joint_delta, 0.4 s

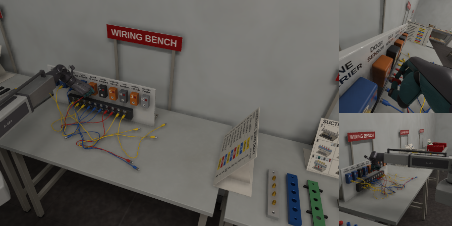R joints -23 92 187 -40 -76 108, 788 178 174, 39 12 -91, 29 -96 0, 0, tips 18 36 104, 19 59 104, 7 32 70, -8 29 64, -17 31 56. Torso joints 680. Base. Camera -71 -984 1047, 68 44 -58, 58 -81 6

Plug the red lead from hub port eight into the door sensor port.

R501498502500502501500t500504497i502493496r500500499l501499501 B500500500
